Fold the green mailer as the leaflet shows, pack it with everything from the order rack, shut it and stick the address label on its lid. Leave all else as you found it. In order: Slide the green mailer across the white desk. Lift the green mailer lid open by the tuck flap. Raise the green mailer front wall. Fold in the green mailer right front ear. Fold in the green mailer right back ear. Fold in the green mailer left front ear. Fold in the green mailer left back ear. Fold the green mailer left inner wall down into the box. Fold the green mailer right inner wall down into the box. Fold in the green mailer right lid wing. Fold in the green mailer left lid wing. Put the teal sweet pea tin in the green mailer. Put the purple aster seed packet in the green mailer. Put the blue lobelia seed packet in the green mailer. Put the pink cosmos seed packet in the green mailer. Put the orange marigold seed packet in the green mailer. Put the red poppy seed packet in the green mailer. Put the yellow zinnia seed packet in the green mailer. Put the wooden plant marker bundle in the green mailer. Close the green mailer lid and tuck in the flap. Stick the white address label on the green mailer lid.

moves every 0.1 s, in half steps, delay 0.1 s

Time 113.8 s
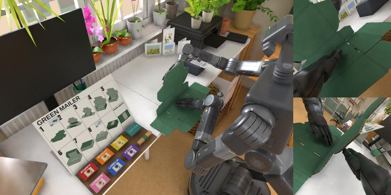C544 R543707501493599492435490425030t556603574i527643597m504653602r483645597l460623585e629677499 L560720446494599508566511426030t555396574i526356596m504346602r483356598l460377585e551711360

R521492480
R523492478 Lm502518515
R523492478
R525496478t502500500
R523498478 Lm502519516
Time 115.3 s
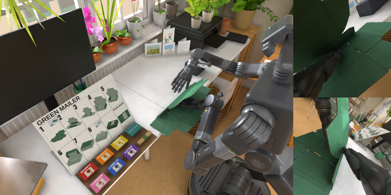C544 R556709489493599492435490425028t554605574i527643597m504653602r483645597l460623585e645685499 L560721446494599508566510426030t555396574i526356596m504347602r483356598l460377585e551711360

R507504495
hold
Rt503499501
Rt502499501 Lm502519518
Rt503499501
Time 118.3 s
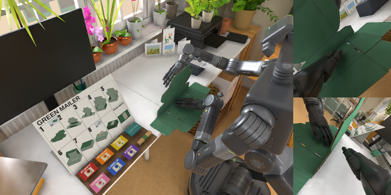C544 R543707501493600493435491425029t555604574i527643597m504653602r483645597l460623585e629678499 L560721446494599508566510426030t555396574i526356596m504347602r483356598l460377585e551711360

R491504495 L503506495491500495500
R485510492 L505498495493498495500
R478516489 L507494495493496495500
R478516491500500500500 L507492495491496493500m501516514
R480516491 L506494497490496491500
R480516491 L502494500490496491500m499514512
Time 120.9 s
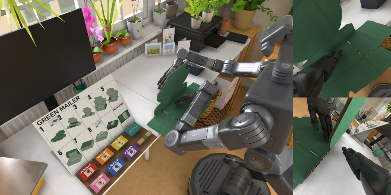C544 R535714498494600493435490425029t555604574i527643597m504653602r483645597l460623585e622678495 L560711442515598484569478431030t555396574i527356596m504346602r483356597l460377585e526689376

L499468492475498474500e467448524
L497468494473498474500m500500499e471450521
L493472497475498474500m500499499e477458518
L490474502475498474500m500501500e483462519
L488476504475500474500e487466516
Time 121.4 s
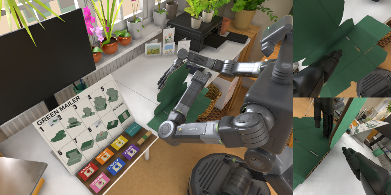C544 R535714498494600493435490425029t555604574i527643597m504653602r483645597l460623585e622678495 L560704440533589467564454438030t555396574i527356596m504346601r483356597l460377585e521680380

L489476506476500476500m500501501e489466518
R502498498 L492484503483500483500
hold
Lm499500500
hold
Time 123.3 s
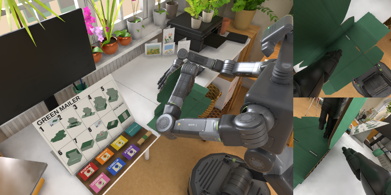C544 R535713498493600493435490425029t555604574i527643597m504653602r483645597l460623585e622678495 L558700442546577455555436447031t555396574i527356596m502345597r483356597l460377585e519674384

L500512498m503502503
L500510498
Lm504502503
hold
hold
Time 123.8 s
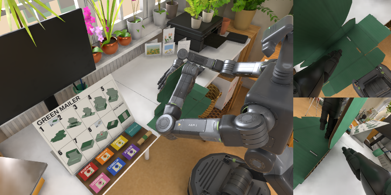C544 R535714498494600493435490425029t555604574i527643597m504653602r483645597l460623585e622678495 L558700443545579458557439446030t555396574i527356596m503347602r483356597l460377585e519674383

Lm504501501
hold
Lm505500501
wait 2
R502498498498500500500 Lm505500500
R503496493 L502510498m505499499
R507496491
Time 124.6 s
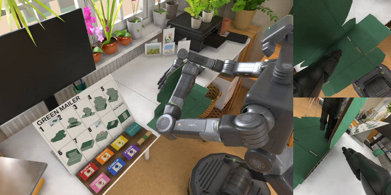C544 R535713498493599492435490425029t555604574i527643597m504653602r483645597l460623585e622678495 L558700443545579458558438446030t555396574i527356596m504347603r483356597l460377585e519674383

R508496489500502500500
R508496489 Lm505500499
R506496487500502500500
R506496489500502500500 Lm505499498
R508496489 Lm505499498
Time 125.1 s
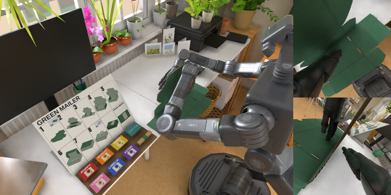C544 R536713495493599492434490425029t555604574i527643597m504653602r483645597l460623585e625680495 L558700443545579458558439446029t555396574i527356596m504348604r483356597l460377585e519674383

R508494489500502500500
R508494489 Lm505498497
R509496490 Lm505498496
R511498490 Lm505498496
R511496490 Lm505498496
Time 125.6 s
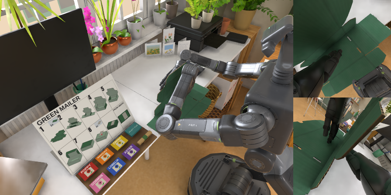C544 R538712493493599492433490426029t555604574i527643597m504653602r483645597l460623585e628682496 L558700443545579458558439446029t555396574i527356596m504348604r483356597l460377585e519674383

R511496490 L504510497m505498495
R511496492 Lm505497493
R511500490 L502512498m505496492
R511500492 Lm505498494
R511500490t501499500 Lm505498496
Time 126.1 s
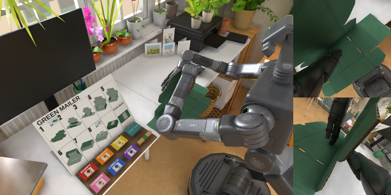C544 R541712491493599492433490426029t555604574i527643597m504653602r483645597l460623585e630683496 L558701442545579458558439446030t555396574i527356596m504346599r483356597l460377585e519674383

R511500490 Lm505498497
R511500490t502499500 Lm505497498
R511500490t503499500 Lm505497499
R511502490t504499500
R511502490t504499500 Lm505498499
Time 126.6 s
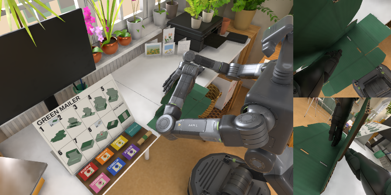C544 R543712489493599492433490426028t552605574i527643597m504653602r483645597l460623585e632684496 L558701442545579458558438446030t555396574i527356596m505347599r483356597l460377585e519674383

R511504490 Lm505498499
R510504488 Lm505498499
R510504488t508497500 Lm505498499
R508504489t509497500 L502510498m505500501
R509504490t510497500 Lm505499499
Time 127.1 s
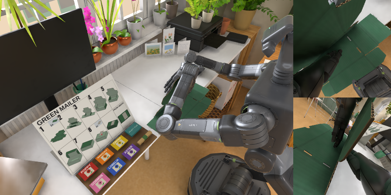C544 R545713487493599492433489427027t550606574i527643597m504653602r483645597l460623585e635685496 L558701443544579458558439446030t555396574i527356596m504346601r483356597l460377585e519674383

R507504493t510496500 Lm505499499
R507504493t511496500 L502508498
Rt513495500 Lm505499499
Rt514495500
Rt514494500
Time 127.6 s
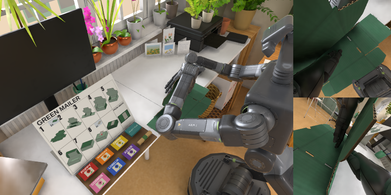C544 R546713487493599491432489427027t550606574i527643597m504653602r483645597l460623585e636686495 L558700442545579458558439446030t555396574i527356596m505346601r483356597l460377585e519674383

Rt514494500
Lm504499499
Rt516493499
hold
Rt516493499
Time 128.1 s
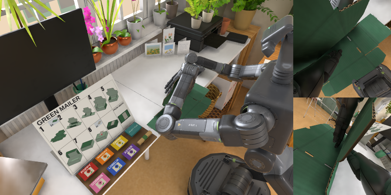C544 R546713487494599492432489427028t552605574i527643597m504653602r483645597l460623585e636686495 L558700442545579458558439446030t555396574i527356596m505346602r483356597l460377585e519674383

Rt516493499 Lm504499499
Rt516493499
hold
Rt515493499
R503502495
R503504493t516493499 Lm503499499
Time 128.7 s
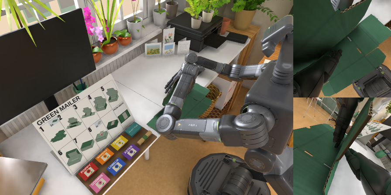C544 R546714487494599492432490428029t555604574i527643597m504653602r483645597l460623585e636686495 L558700442545579458558438446030t555396574i527356596m505346602r483356597l460377585e519674383

R505506493
R507506491502494500500 Lm503500499
R507504491t514493500 Lm503501501
R507504491 Lm503500499
R507506491t514493500 Lm503499498
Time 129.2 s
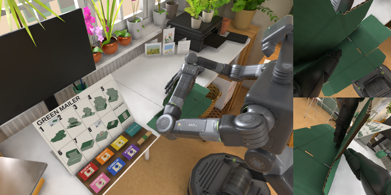C544 R546714486494599491432490427029t556604574i527643597m504653602r483645597l460623585e636686495 L558700443545579458558439446030t555396574i527356596m505347602r483356597l460377585e519674383

hold
Lm502499498
Rt513494500 Lm502500500
Rt515493500
L500510498m502499499
Rt513494500 Lm503500501
hold
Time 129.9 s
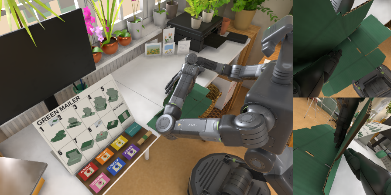C544 R546714486494599491432489427029t556604574i527643597m504653602r483645597l460623585e636687495 L558700443545579458557439446030t555396574i527356596m504346601r483356597l460377585e519674383

hold
R499500496 Lm503499499
R496496501504496501500t512494500 Lm503500499
R489492506 Lm503500500
R486492511504496501500t512494500 Lm503500499
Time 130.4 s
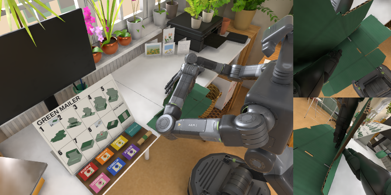C544 R546714486494599491433489427030t557603574i527643597m504653602r483645597l460623585e636686495 L558700443545579458558439446030t555396574i527356596m505346602r483356597l460377585e519674383

R480492515 Lm502500499
R477492520
R474494527t507497500 Lm502500500
R476496536
R480502548t501500499 Lm502500501
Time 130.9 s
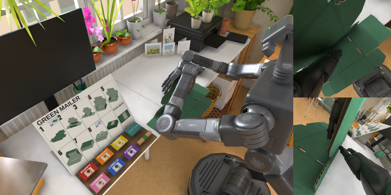C544 R540712492494600492434490426035t569598574i527643597m504653602r483645597l460623585e628682496 L558700443545579458558439446030t555396574i527356596m505346601r483356597l460377585e519674383

R485506559t490505500
R498496571t488506500
R509480580
R524468585t495502500
R536464585
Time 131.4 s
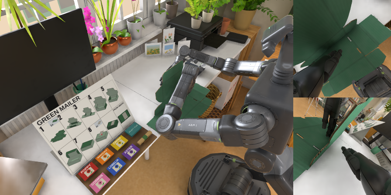C544 R540710509494600492434490426030t557604574i527643597m504653602r483645597l460623585e624674499 L558700443544579458558439446030t555396574i527356596m505347602r483356597l460377585e519674383

R550462579
R556460570
R559460563
R556460558
R548468545
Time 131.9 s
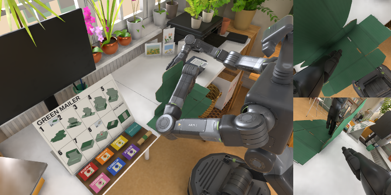C544 R551702525493600493434490426029t556604574i527643597m504653602r483645597l460623585e627668503 L558700443545579458558439446030t555396574i527356596m504346602r483356597l460377585e519674383

R535474531e521480517
R521486515
hold
hold
hold
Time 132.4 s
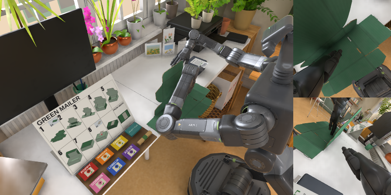C544 R558698530494600493434490426029t556604574i527643597m504653602r483645597l460623585e632665507 L558700443544579458558439446030t555396574i527356596m504347602r483356597l460377585e519674383

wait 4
R500494498 L499512496
R500486498e495494495 Le507500495
R500476498e490484489 L499514496e509494490
R500470498500500502500e487474484 Le512484486
R500466498e487464484 L501514496m502500499e515480483
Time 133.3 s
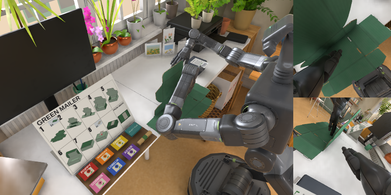C544 R558695530493600493434490426029t556604574i527643597m504653602r483645597l460623585e630662505 L558700443544579458558439446030t555396574i527356596m504347603r483356597l460377585e519672382

R500460498e487454482 Le517476481
R500458498e485446482 Le519472481
R500454498e485440482 Lm503500500e521470480
R500456498e485436482 Lm503499499e521468482
R500454498e485436482 Le520468485
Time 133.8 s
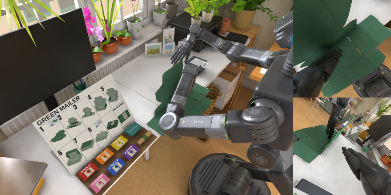C544 R558686530493599493434490426029t556604574i527643597m504653602r483645597l460623585e627649501 L558700443545579458557439446030t555396574i527356596m504347601r483356597l460377585e523664378

R500456500e485438484 Lm503500500e520470487
R500462500e486444486 L499512494m504500500e518474489
R500470500e486450488 Le515478491
R498476498e488460490 Le513482494
R498482498 L501510496
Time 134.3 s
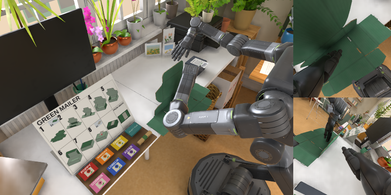C544 R558677530493599493434490426029t556604574i527643597m504653602r483645597l460623585e624636498 L558700443545579458557438446030t555396574i527356596m504346601r483356597l460377585e526657375

Re491484495
R500496500500500498500
L501512496
Lm503500501
hold
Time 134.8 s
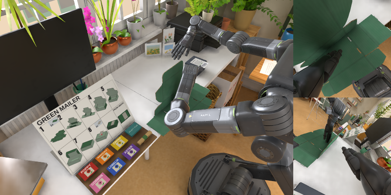C544 R558676530494599492434490426029t556604574i527643597m504653602r483645597l460623585e622634497 L558700443545579458558439446030t555396574i527356596m504347601r483356597l460377585e527656375

L501510496m503500502
R504500497
R518504487500506502500 Lm503501501
R536508474498510502500
R551510465497514505500 Lm503500499
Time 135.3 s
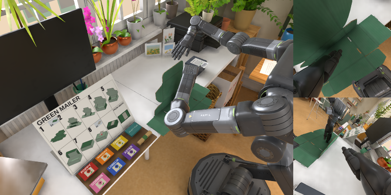C544 R559676529493599493433490427029t556604574i527643597m504653602r483645597l460623585e628643497 L558701443545579458558439446029t555396574i527356596m504348604r483356597l460377585e527656375

R562508457495516505500 L503510493
R569512452495518505500 Lm503499498
R575512449495520505500 Lm503499498
R575512449495520505500 Lm503499497
R574510447495520505500 Lm503499497
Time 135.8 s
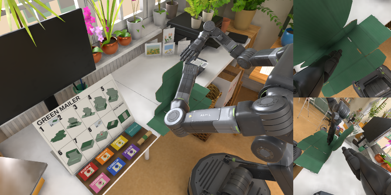C544 R575679519487599491423485438029t556604574i527643597m504653602r483645597l460623585e650664491 L558701443545579458558439446029t555396574i527356596m504348604r483356597l460377585e527656375

R570512446495520505500 L503512493m503499497
R565518441495518507500 Lm503499496
R559526438495516507500 L501512494
R549532431495514507500e569552428
R541534428493514509500 Lm503501498
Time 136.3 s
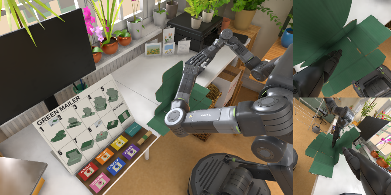C544 R589683507481598490416479450029t556604574i527643597m504653602r483645597l460623585e667675481 L558701443544579458558439446030t555396574i527356596m504346600r483356597l460377585e527656375

R534536425493512509500 Lm503501500
R535536427495512509500
R537534427495512509500 Lm502500502
R538534425495512509500 L501512496
R538536423495512509500e553522390 Lm502501503
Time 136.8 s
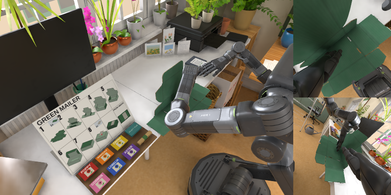C544 R599692488471595489413469461029t556604574i527643597m504653602r483645597l460623585e685686456 L558701443545579458557439446030t555396574i527356596m504346599r483356597l460377585e527656375

R538538423495512509500
R536540425495512509500 Lm503501503
R534540425493512509500
R524544427495510509500 Lm503502503
R511548431497508507500e544478412 L497514496m503502503
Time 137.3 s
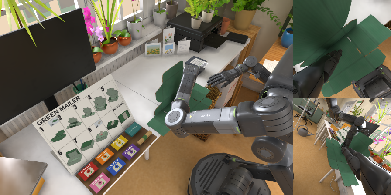C544 R608700471464592489412462471029t556604574i527643597m504653602r483645597l460623585e694687433 L558701443544579458558439446030t555396574i527356596m504346600r483356597l460377585e527656375

R499556431497506507500e552470437
R493558432497506507500e548468447 Lm503502504
R491560433499506506500e541470453
R489558431499506506500e540468463
R489558433499506504500e536472470 L499512496m503504504
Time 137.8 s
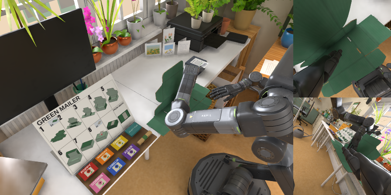C544 R608712455457590489413456477029t556604574i527643597m504653602r483645597l460623585e704681417 L558701443544580459558439445030t555396574i527356596m504346602r483356597l460377585e527656375

R489560433497506507500e528476475 Lm503505505
R491562433499506506500e520480472 L499512496m503504504
R493562434499506506500e517482481 Lm503501501
R495560446499506504500e511488492 Lm503502502
R494560463
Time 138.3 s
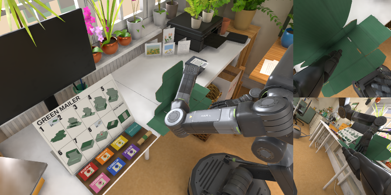C544 R606728437452587491414451482029t556604574i527643597m504653602r483645597l460623585e711675410 L558701443544580458558439445030t555396574i527356596m505346602r483356597l460377585e527656375

R489552484
R481544497 Lm502503503
R466524506e479522522
R455510509e480522540
R449502510
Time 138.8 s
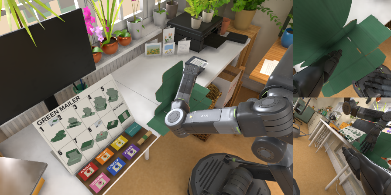C544 R602738434451587491415451483029t556604574i527643597m504653602r483645597l460623585e706679414 L558701443544580458558439445030t555396574i527356596m505346601r483356597l460377585e527656375

R453500512
R467500508 Lm502503503
hold
R496498501 Lm501503504
Lm501504505
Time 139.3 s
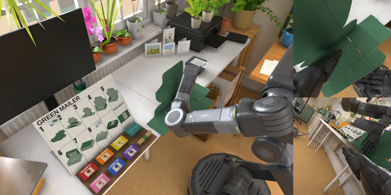C544 R594739436452587491415451483029t556604574i527643597m504653602r483645597l460623585e702682417 L558701443544579458558439445030t555396574i527356596m505346601r483356597l460377585e527656375

hold
Lm502504504
hold
R499500504
Lm502504505
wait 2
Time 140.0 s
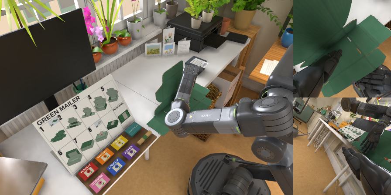C544 R594738436452587491415451483029t556604574i527643597m504653602r483645597l460623585e702682417 L558701443544579458558439445030t555396574i527356596m504346602r483356597l460377585e527656375

R496494503
R496486503
R498480502
R500478500
R500480500
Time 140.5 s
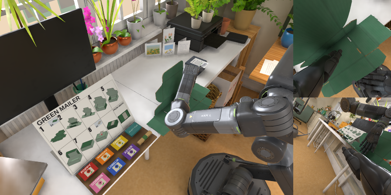C544 R594736436452587491415451483029t556604574i527643597m504653602r483645597l460623585e703682417 L558701443544580458558439445030t555396574i527356596m504346602r483356597l460377585e527656375

R498482500
R498480500
R498478500r500501500 Lm501504504
R496474501
R496470503500502498500r500501499
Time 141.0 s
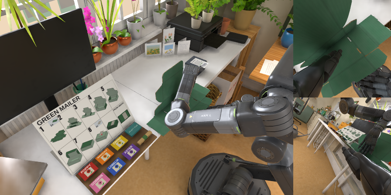C544 R594731436452587491414451483029t556604574i527643597m504653602r482645598l460622586e705681417 L558701443544580458558439445030t555396574i527356596m504346602r483356597l460377585e527656375

R494466503 Lm502504504
R494466503501504494500l500502498
R493466505503504493500r500499500l500502497
R489464506503506491500r500499500e497502492 Lm502504505
R485464509503504493500r500499500 L499514494
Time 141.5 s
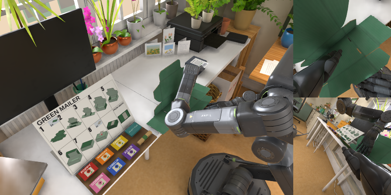C544 R594724437455589492412454485029t556604574i527643597m504653602r483641602l460621587e705680415 L558700443544580459558440445030t555396574i527356596m504347601r483356597l460377585e527656375

R484464513501504494500r499505494e491508506
R482468515501504494500e487510506
R482472515501504492500e485510507 L499516494
R480476513503504491500r500503496e479512508 L501514494m502506506
R478478514503504491500r500499500e477514510
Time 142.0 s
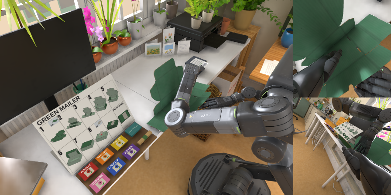C544 R591718439460592494409460489029t556604574i527643597m504653602r482642601l461621587e702682415 L558699443543581460559441444031t555396574i527356596m505345600r483356597l460377585e526656375

R476480516503504491500 Lm502507508
R477482518501504492500r500504495e474516516 L503516491m502507508
R479484518501504492500l498503497e476514524 L503516491m501509511
R479486518501502492500 L503516491m501511513
R479492518501500494500l497504495e479514534 L503516491
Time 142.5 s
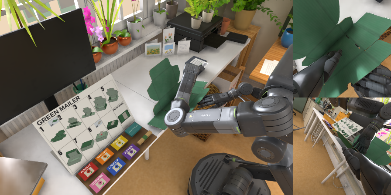C544 R587714443467594497406467493029t556604574i527643597m504653602r483642601l462621588e696686419 L558699444543581460559441444033t555396574i527356596m506341595r483356597l460377585e526655375

R479494520501498494500l497505493e480512538 Lm500511513r500501501
R481496519501498494500r500499500l496506493e485510541 L504516489m500512514
R483496517501500494500r500503496e484508535 Li499501501r500501502
R484498515501500496500 Li499502502m499516518
R486500512501500496500l495504494 L504518489m499517519r500501502
